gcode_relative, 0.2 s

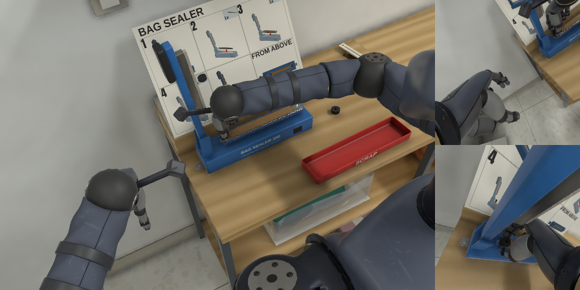R 578 99 91, 0 1 -100, 96 -29 0, 22, tips 15 29 124, 24 66 125, 6 66 125, -10 40 66, -21 39 60. L 395 358 184, 0 0 -100, -100 0 0, 70, tips 15 -4 125, 24 -89 126, 6 -89 125, -10 -40 66, -22 -39 60. Base. Camera -74 310 810, 64 -19 -74, -41 -90 -12

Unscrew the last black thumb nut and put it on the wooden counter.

T1 G91 G1 X-0.2 Y0.2 Z0.9 A0.1 B-0.5 C9.9 S5.7
T1 M100 (thumb) 1.3 10.4 -1.9
T1 M100 (index) -1.0 -5.3 -0.1
T1 M100 (middle) 0.0 -3.8 -1.1
T1 M100 (ring) 0.1 0.0 -3.0
T1 M100 (little) -0.4 -0.1 -2.3
T2 G91 G1 X0.0 Y0.0 Z0.0 A0.0 B0.0 C0.0 S70.5
